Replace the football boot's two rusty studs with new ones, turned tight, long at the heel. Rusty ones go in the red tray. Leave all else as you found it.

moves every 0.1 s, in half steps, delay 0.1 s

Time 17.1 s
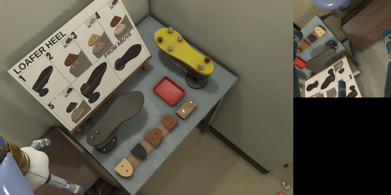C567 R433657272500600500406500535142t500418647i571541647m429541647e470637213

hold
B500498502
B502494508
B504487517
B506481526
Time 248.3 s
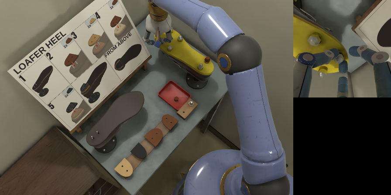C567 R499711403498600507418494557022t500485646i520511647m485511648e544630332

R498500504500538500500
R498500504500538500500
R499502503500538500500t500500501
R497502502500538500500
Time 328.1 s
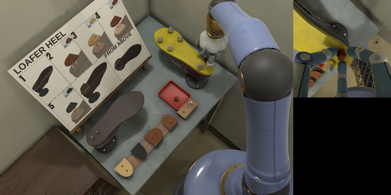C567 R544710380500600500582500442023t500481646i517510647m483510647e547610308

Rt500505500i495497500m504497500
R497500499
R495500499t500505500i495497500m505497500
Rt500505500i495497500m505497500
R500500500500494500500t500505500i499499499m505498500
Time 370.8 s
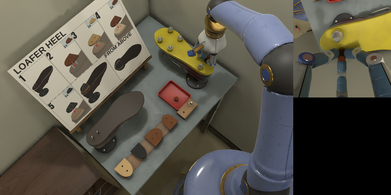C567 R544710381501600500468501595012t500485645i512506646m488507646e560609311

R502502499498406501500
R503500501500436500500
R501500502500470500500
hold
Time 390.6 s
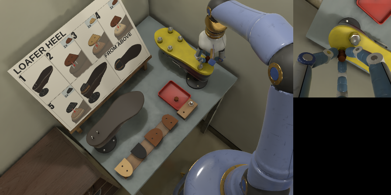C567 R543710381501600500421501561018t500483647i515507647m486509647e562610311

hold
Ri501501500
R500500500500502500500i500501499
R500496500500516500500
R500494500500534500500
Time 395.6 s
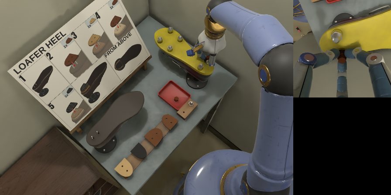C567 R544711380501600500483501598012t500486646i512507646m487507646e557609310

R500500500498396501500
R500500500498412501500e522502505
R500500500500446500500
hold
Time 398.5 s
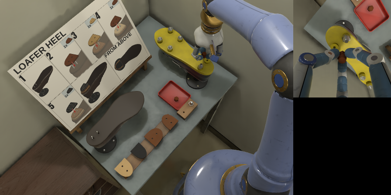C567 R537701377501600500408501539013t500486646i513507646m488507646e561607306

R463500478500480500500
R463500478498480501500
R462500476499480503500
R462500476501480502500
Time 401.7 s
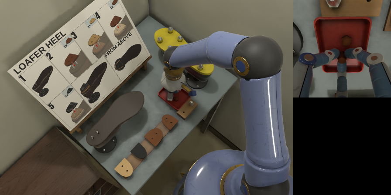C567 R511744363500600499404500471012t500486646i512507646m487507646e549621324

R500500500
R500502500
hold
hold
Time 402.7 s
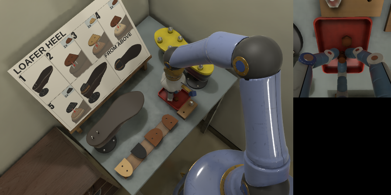C567 R511744363500600499404500471015t500484647i514508646m486508647e549621324

Rt500498500
Rm498501500
Rt500498500i501501500
Ri502501500m499501500
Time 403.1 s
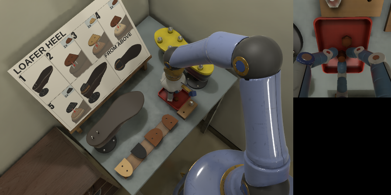C567 R511744363500600499404500471019t500482647i515509646m485509647e549621324

Rm499501500
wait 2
R498500501
R497500502
R494502506
R492502507
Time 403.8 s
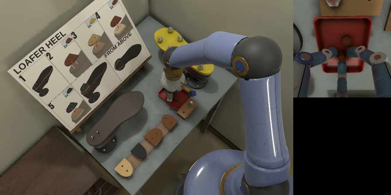C567 R511744363500600499404500471022t500481647i517510646m483510647e549621324

R490500506
R490500506
R491500508
R494500509
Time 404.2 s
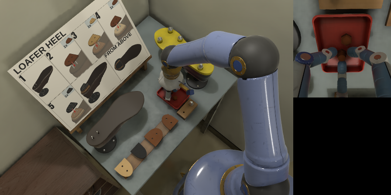C567 R509744365500600499404500471022t500481647i517510646m484509646e548622325

R492500510
R491500508m499501500
R491500508
R492500510
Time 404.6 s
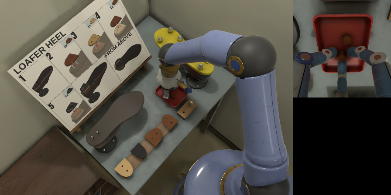C567 R507744366500600499404500471022t500481647i517510646m484509646e547623326

R492500510
R492500507
R493500504m499500501
R495500503
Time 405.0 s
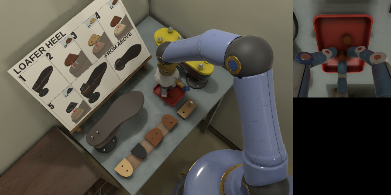C567 R506744368500600499404500471022t500481647i517510646m484510646e546624327

hold
hold
Rm499501500
hold
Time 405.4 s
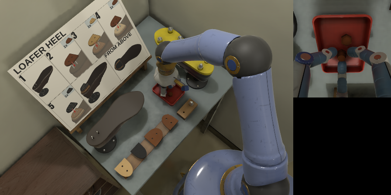C567 R505744368500600499404500471023t500481647i517510646m483510647e546625327

R501498502
R499492503
R498486501
R500478500m500499500
R500474500502500499500
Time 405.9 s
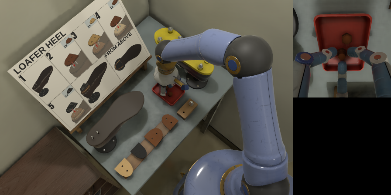C567 R505743369500600499404500471023t500481647i517510646m482510647e546624326

R503472498
R507470496m501500500
R514470492
R518474487
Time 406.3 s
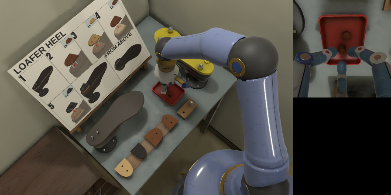C567 R506737368500600500404500471023t500481647i517510646m483509647e548621323

R525482480
R530490477
R534494475
R534494472
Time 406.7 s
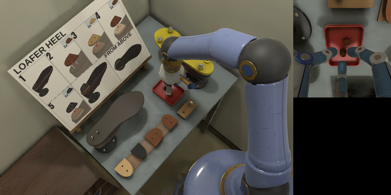C567 R512733364500600500404500471022t500481647i517510646m483510647e552615318

R536494474
R534496475
R534496475
R531494474
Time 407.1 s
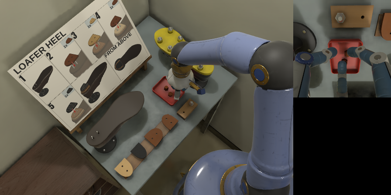C567 R519732358500600501404500471022t500481647i517510646m483510647e556611313

R531494474
R529496475
R529500478
R526504482
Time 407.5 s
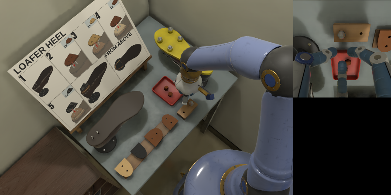C567 R525731353500600501404500471022t500481647i517510646m483510647e558608308

R521512485500500500500
R514518489
R508520493
R502518496
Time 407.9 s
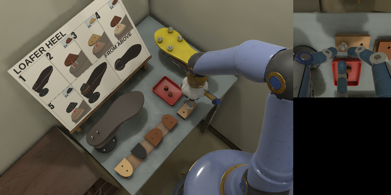C567 R529734350500600501404500471022t500481647i517510646m483510647e559608308

R502512499
R500504500
hold
hold
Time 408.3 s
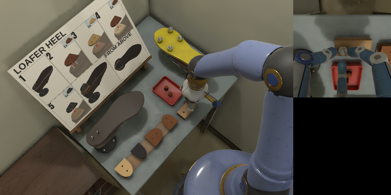C567 R529736350500600500404500471022t500481647i517510646m483510647e559609309

hold
R500504500
R500508500
R501510497
R501510497
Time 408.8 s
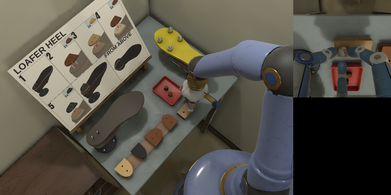C567 R529737350500600501404500471022t500481647i517510646m483510647e559609310

R499510498
R500510500
R500508500
R502508499
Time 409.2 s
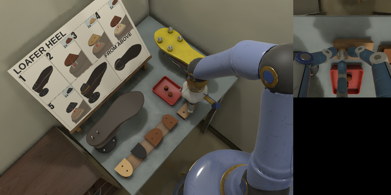C567 R529740350500600501404500471022t500481647i517510646m483510647e558610312

R500506500
R500504500
R500502500
hold
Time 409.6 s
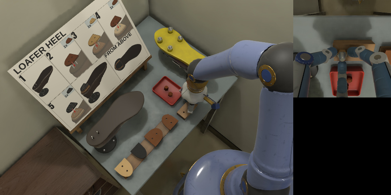C567 R529741350500600500404500471022t500481647i517510646m483510647e557611313

hold
R502500499t500502500i499499500m502499500
Rt500505500i496498500m504497500
Rm505497500
R500500500t500505500i496498500m505497500
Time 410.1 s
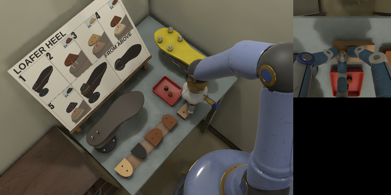C567 R530741349500600501404500471017t500484647i515508647m485508647e558611312

Rt500501499i499499499m502499498
Rt500504497i494497497m506496496
Rt500505497i493496496m508496495
hold
Rm507496497
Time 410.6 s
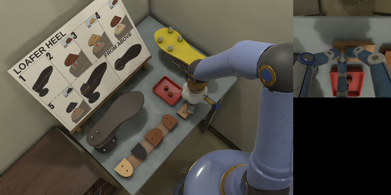C567 R530741349500600501404500471015t500485646i514508646m487508646e558611313

R500496500
R501492502
R502488499
R502488499
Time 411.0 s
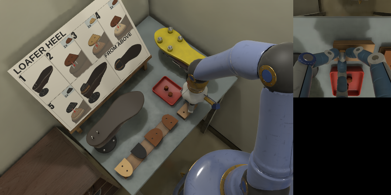C567 R530740350500600501404500471015t500485646i514508646m487508646e558610312

R500492500
R498496501
hold
hold
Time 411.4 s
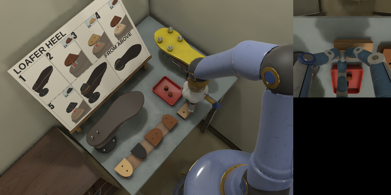C567 R530738349500600501404500471015t500485646i514508646m487508646e558610311

R500492500
R500486500
R500480500
R500480500
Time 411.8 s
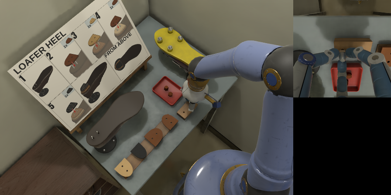C567 R530736349500600501404500471015t500485646i514508646m487508646e559609309

R500476500
R499472503
R500470500
R500470500
